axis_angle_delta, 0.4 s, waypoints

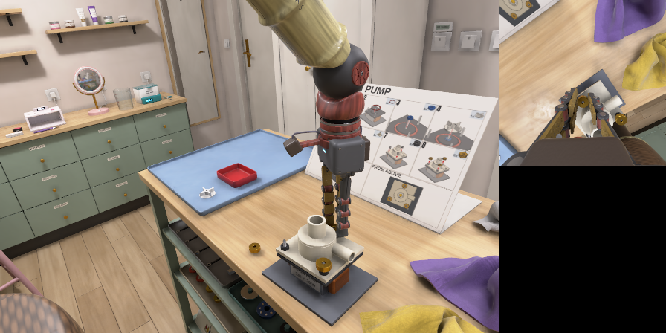R 630 -74 100, 1 0 -100, -54 -84 -1, 22. Camera 209 -385 466, 54 73 -42, 77 -63 -11

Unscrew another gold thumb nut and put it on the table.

position: 0.1 0.8 0.0; rotation: -0.01 -0.01 1.00 45.2; gripper: 1.7
